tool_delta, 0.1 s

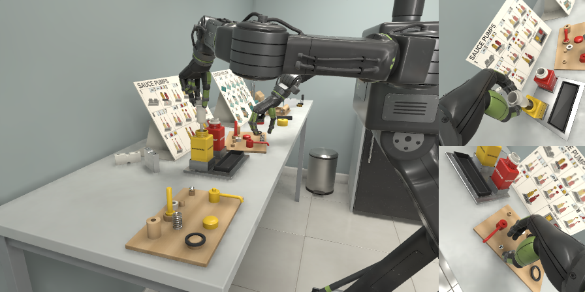R 173 306 1150, 0 100 0, -99 0 -14, 35, tips 15 22 125, 23 72 125, 6 72 125, -10 40 66, -21 39 59. L -58 153 905, 3 100 0, 54 -2 -84, 31, tips 15 -23 124, 24 -70 126, 7 -69 125, -10 -43 56, -22 -42 51. Base. Camera 372, 0 31 95, 100 0 0

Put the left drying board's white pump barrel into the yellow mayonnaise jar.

R500500505500500500500t500500500i500500500m500500500r500500500l500500499 L499500513500500500485t501483496i499510498m500508498r500501500l501500500 B500500500
